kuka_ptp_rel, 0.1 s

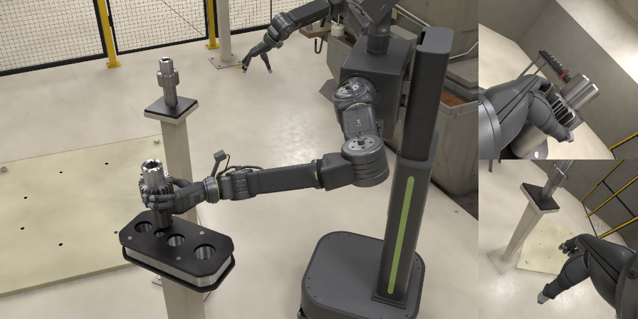R joints 119 59 -117 118 -106 55 -130, 520 -199 143, 0 0 -100, 97 26 0, 81, tips 13 -10 103, 18 89 104, 3 90 105, -11 90 102, -24 88 86. L joints 74 114 -91 104 -27 -31 -147, 428 682 232, 100 0 0, 0 -100 0, 72, tips 6 6 103, 17 -80 105, 2 -79 106, -18 -63 106, -35 -61 94. Torso joints 638. Camera -144 1445 930, 35 -75 -56, -92 -39 -4

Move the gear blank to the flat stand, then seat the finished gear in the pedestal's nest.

L: PTP_REL {A1 -0.67, A2 0.37, A3 1.23, A4 0.36, A5 1.25, A6 0.21, A7 -0.94}
L: GRIP(57.0)
